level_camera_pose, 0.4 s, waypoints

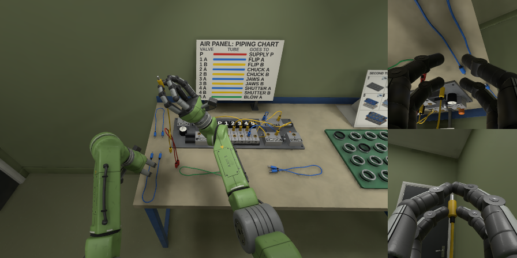R -78 309 487, -65 -74 15, 29 -6 95, 0, tips 18 -6 147, 18 6 148, -18 12 147, -18 -12 146. L -190 639 413, 19 91 36, -88 0 47, 21, tips 18 19 147, 18 -18 147, -18 -19 147, -18 18 147. Base. Head 0 46. Camera 743, 0 72 70, 100 0 0
R480577372435426515529494595000t500500500i500500500m500500500r500500500 L453660353519591536412500547021t500500500i500500500m500500500r500500500 B500500500 E500500

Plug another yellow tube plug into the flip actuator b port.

R480579373433427514527494596000t500506497i500489495m500492497r500508497 L460666353520590538412500547022r500501500
